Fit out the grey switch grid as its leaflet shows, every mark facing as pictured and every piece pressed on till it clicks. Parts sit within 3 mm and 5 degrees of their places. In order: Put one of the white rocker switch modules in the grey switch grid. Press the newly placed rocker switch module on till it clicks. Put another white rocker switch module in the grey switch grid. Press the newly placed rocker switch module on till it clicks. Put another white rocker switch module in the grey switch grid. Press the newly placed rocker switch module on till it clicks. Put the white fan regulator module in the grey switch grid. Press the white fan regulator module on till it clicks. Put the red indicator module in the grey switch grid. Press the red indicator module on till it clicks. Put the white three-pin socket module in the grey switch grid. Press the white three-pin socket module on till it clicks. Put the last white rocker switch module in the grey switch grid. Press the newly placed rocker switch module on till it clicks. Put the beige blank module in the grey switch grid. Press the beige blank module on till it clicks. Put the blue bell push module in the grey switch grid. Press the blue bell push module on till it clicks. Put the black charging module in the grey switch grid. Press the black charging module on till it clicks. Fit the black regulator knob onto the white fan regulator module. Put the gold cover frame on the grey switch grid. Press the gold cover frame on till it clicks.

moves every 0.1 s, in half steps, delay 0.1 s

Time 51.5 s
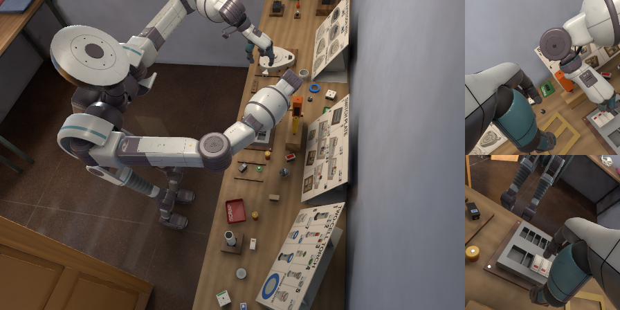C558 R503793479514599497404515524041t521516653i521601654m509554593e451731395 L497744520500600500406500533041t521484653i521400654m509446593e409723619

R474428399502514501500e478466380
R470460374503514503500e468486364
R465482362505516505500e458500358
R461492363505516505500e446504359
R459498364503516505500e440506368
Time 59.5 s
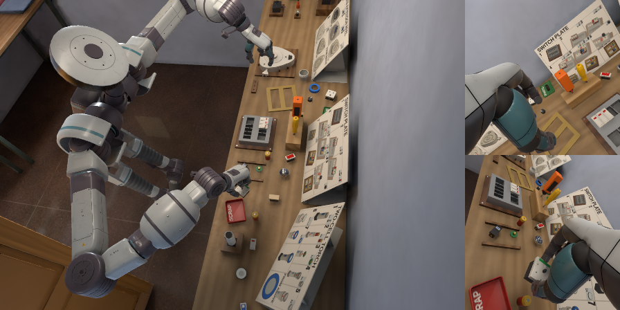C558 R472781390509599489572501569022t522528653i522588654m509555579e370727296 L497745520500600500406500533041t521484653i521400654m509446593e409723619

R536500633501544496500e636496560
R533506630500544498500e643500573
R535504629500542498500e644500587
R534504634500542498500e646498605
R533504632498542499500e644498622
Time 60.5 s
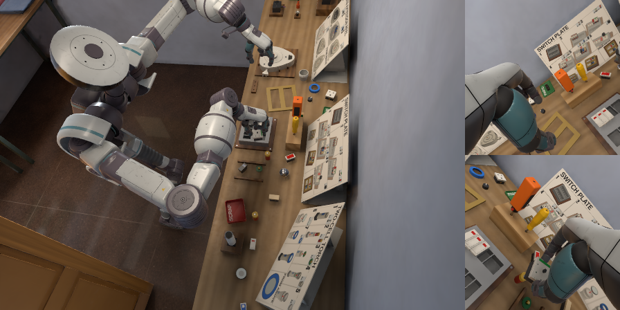C558 R490784457500599486600500500022t522528653i522588654m509555579e437727352 L497745520500600500406500533041t521484653i521400654m509446593e409723619

R520572584500528498500e549542610
R506588552500524498500e531550579
R502582524500516498500
R500570508500510498500
R503540503
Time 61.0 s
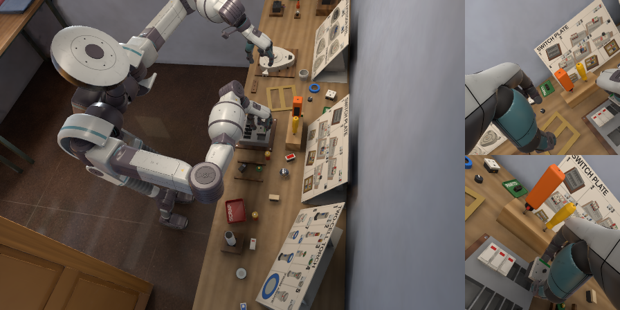C558 R493804470498599486598500481022t522528653i522588654m509555579e445738370 L498744520500600500406500533041t521484653i521400654m509446593e409724619

R500520502
hold
hold
hold
hold
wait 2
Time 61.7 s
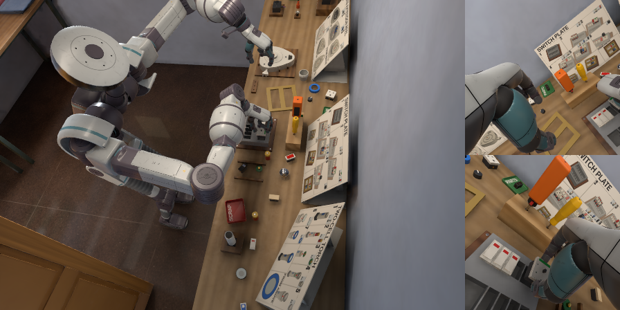C558 R493806471498599486598499481022t522528653i522588654m509555579e445740370 L498744520500600500406500533041t521484653i521400654m509446593e409724619

hold
R500500498
hold
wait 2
R500508500
R500514500
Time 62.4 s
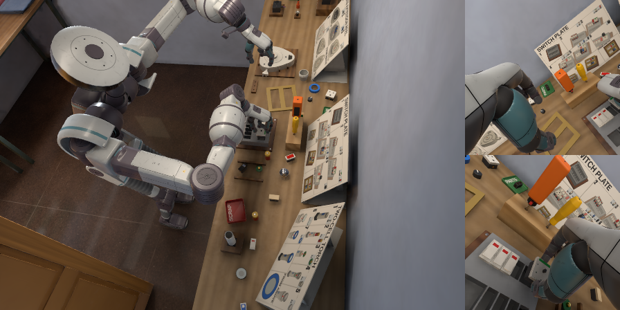C558 R493806470498599486598499481022t522528653i522588654m509555579e445740370 L497744520500600500406500533041t521484653i521400654m509446593e409724619

R500518500
R502516500
R500516500
R498514500e499502502
R498514499e499502502
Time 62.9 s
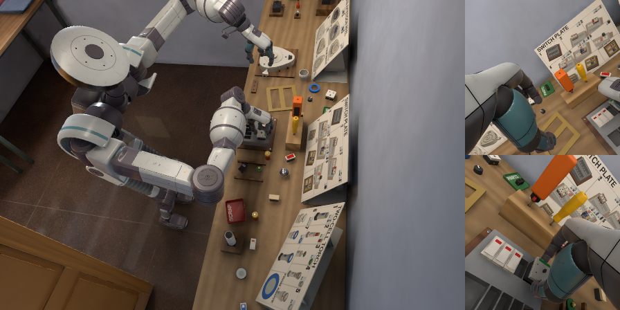C558 R493810470498599485598499481022t522528653i522588654m509555579e445742370 L497744520500600500406500533041t521484653i521400654m509446593e409723619

R500518498e500502500
Re500508500
hold
hold
hold
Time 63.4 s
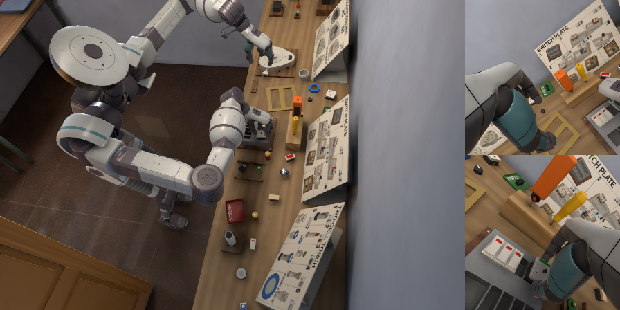C558 R493811470499599486598498481023t521528653i522587654m509555579e445742370 L497744520500600500406500533041t521484653i521400654m509446593e409723619

R501502498
R502490500
R502480500
R502470500
R500478500
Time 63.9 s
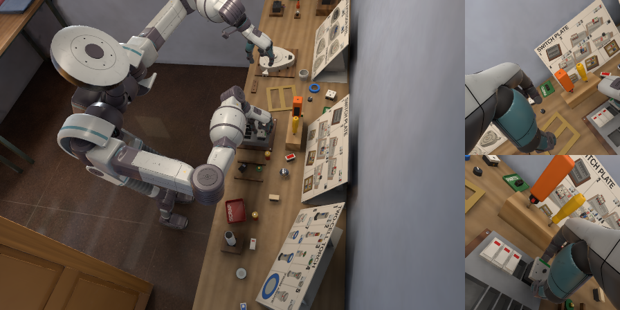C558 R494806470498599486598499481023t522528653i522588654m509555579e445740370 L498744520500600500406500533041t521484653i521400654m509446593e409723619

R498490500
R498500500
hold
hold
hold
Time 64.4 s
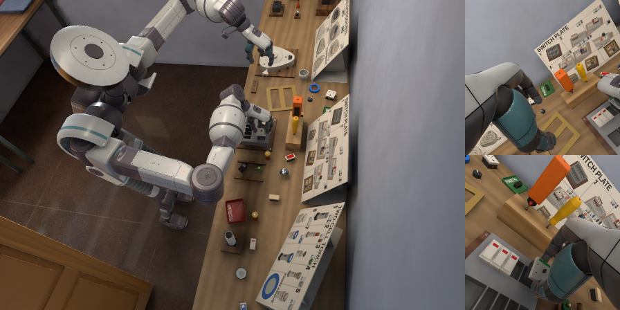C558 R493806470498599486598499481023t522528653i522588654m509555579e445740370 L498745520500600500406500533041t521484653i521400654m509446593e409723619

R498508500
R498516500
R498518500e501504504
R498516500
R498514500
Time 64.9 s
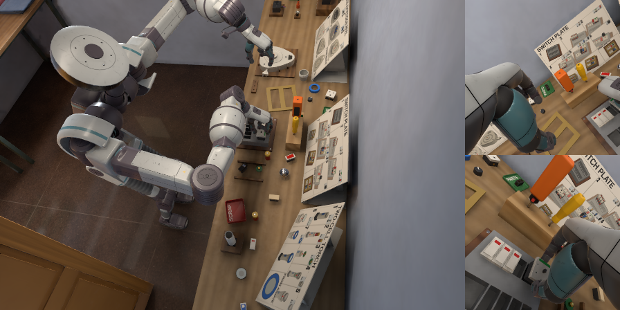C558 R493809470498599485598499481023t522528653i522588654m509555579e445741370 L498745520500600500406500533041t521484653i521400654m509446593e409723619

R500514500
R500512498
R500512498
R500508498
hold
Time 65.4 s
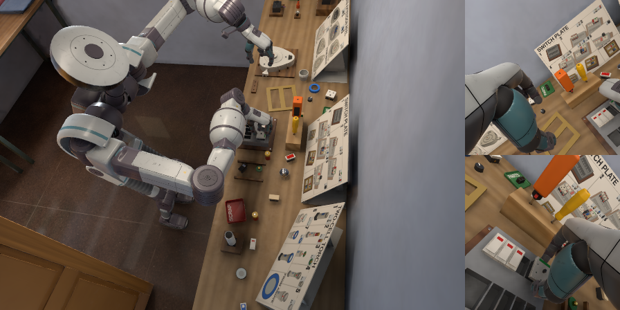C558 R493812470498599486598499481023t522528653i522588654m509555579e445743370 L498744520500600500406500533041t521484653i521400654m509446593e409723619

hold
R500504500
R502508500t501517496i502484497
Rt500506499i500495499
Rt500499500i500501500
hold
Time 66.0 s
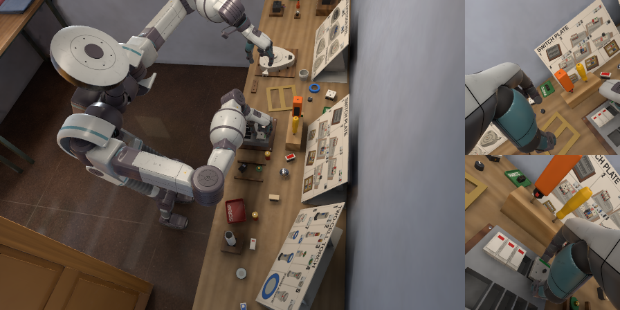C558 R493813470498599486598499481024t522527653i522589654m509555579e445744370 L497744520500600500406500533041t521484653i521400654m509446593e409723619

Rt500499500
Ri500501500
R500502500t500498500i500503500
Rt500496500i500504500
hold
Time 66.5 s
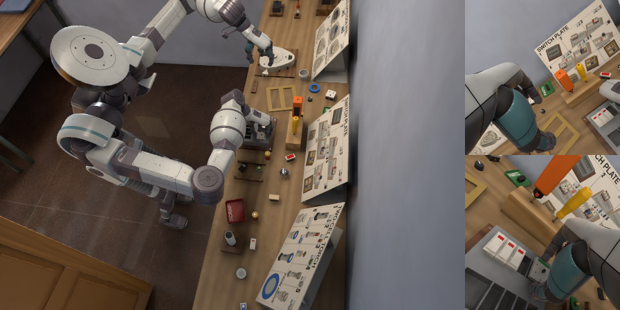C558 R493814470498599485598499481029t522524653i522592654m509555579e445744370 L498744520500600500406500533041t521484653i521400654m509446593e409723619

Rt500497500m500499506
R500496500m500498509
R498480500m500498509
R498466499502500500500i499501500m500500508e501478494
R499472494516500498500
